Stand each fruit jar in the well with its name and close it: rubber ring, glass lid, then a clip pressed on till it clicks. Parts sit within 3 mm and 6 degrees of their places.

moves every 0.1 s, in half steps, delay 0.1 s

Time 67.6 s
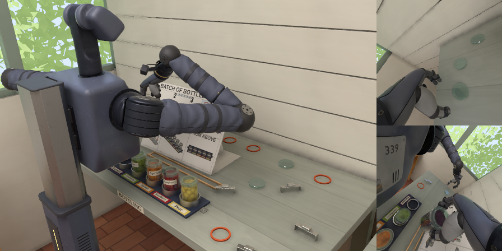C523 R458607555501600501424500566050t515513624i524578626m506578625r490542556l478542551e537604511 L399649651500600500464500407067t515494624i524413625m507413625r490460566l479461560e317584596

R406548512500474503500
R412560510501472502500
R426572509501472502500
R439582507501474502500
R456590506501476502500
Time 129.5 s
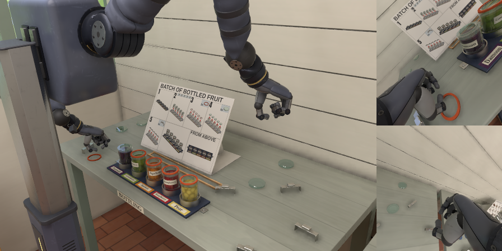C523 R554592473500600500594500533006t518532606i518562608m506543574r490540566l479539559e510476427 L396665585509599505413510452006t517468607i518438607m506457574r490460566l478461559e341558612

hold
hold
hold
L498500501
hold
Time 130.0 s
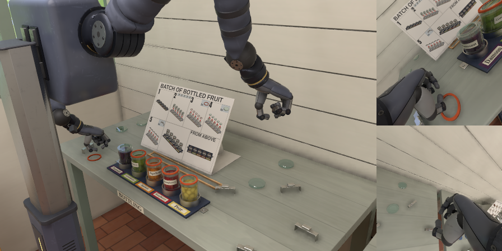C523 R554592473500600500594500533006t518532606i518562608m506543574r490540566l479539559e510476428 L396665585509599505413510452006t517468607i518438607m506457574r490460566l478461559e341558612

hold
hold
hold
L500512500
L499524498
L499530498
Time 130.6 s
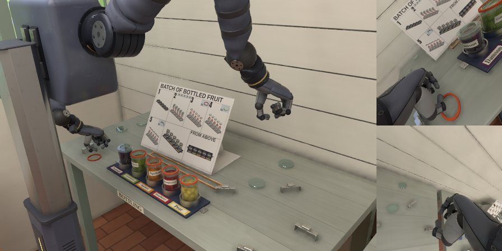C523 R555592473500600500594500533006t518532606i518562608m506543574r490540566l479539559e510476427 L396666586509599505413510452006t517468607i518438607m506457574r490460566l478461559e341558612

L499530498
L500524500
L500516500
L500508500
hold
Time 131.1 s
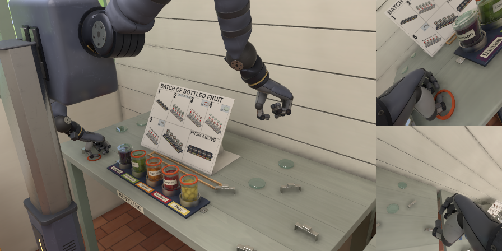C523 R555592473500600500594500533006t518532606i518562608m506543574r490540566l479539559e510476427 L395673585509599505413510452006t517468606i518438607m506457574r490460566l478461559e344563611

hold
Lt501502501
Lt501497501i501504500
Lt501496501
Li500505500
Lt500498501i500505500
